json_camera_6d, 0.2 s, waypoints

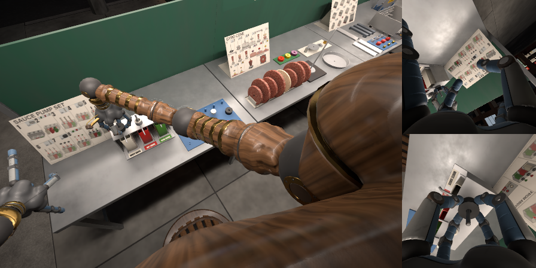R -441 -36 931, -1 52 85, -27 -82 50, 45, tips 0 -32 179, 31 0 179, 1 33 179, -34 0 178. L -640 190 688, -38 -22 90, -86 43 -26, 57, tips 0 39 179, 146 0 158, 0 -38 179, -145 0 158. Base. Camera 1772, 1 -52 -86
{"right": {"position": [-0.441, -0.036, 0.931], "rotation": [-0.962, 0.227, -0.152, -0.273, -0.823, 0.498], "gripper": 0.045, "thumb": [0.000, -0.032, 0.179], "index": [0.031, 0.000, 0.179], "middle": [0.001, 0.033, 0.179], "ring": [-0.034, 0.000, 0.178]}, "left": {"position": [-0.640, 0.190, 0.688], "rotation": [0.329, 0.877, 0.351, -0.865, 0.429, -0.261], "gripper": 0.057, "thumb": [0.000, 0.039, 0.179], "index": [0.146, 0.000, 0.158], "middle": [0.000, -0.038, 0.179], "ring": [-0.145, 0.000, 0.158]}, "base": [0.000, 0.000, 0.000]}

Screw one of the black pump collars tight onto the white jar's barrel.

{"right": {"position": [-0.438, -0.038, 0.932], "rotation": [-0.861, -0.435, 0.263, 0.509, -0.734, 0.449], "gripper": 0.030, "thumb": [0.000, -0.021, 0.174], "index": [0.015, 0.003, 0.171], "middle": [-0.003, 0.017, 0.172], "ring": [-0.022, -0.002, 0.174]}, "left": {"position": [-0.639, 0.189, 0.688], "rotation": [0.325, 0.877, 0.355, -0.865, 0.427, -0.263], "gripper": 0.058, "thumb": [0.000, 0.039, 0.179], "index": [0.146, 0.000, 0.158], "middle": [0.000, -0.039, 0.179], "ring": [-0.146, 0.000, 0.158]}, "base": [0.000, 0.000, -0.001]}
